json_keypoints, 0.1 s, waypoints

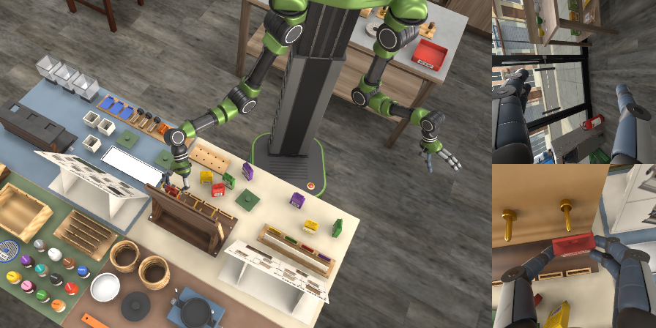R 532 -635 937, 46 -29 -84, -53 -85 0, 50, tips 0 -34 145, 12 35 147, -12 31 146. L 443 522 1061, 67 56 -50, -38 -32 -87, 126, tips 0 75 145, 12 -74 147, -12 -74 147. Base. Camera 1331 -444 2602, -49 6 -87, -1 100 8
{"right": {"points": [476.9, -599.4, 1037.4, 550.9, -605.2, 936.9, 513.9, -664.2, 937.1], "thumb": [0.0, -33.7, 145.1], "index": [11.5, 35.2, 146.9], "middle": [-11.5, 30.9, 146.1]}, "left": {"points": [363.3, 454.8, 1120.1, 415.4, 498.6, 997.2, 471.2, 544.7, 1124.1], "thumb": [0.0, 75.2, 145.4], "index": [11.5, -74.1, 146.5], "middle": [-11.5, -74.1, 146.5]}, "base": [0.0, 0.0, 0.000]}

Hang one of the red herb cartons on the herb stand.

{"right": {"points": [479.3, -600.4, 1036.6, 549.6, -612.4, 936.1, 520.1, -659.6, 936.5], "thumb": [0.0, -23.1, 143.2], "index": [11.5, 22.9, 144.9], "middle": [-11.5, 24.4, 145.0]}, "left": {"points": [362.2, 457.1, 1120.7, 413.7, 500.0, 997.3, 471.1, 545.8, 1123.6]}, "base": [0.0, 0.2, 0.001]}
